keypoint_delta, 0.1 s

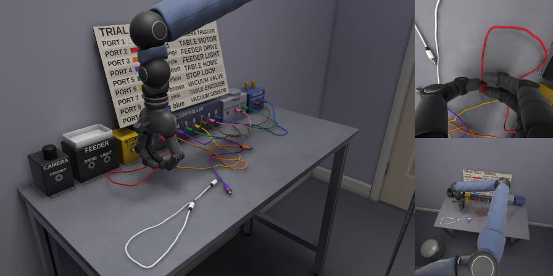R -129 446 793, -1 100 1, -84 -1 55, 3, tips 0 -16 159, 15 6 161, -15 13 160. Camera 505, 0 41 91, 100 0 0

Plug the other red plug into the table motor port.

R525483549497500502505500497t500518489i500485491m500488493
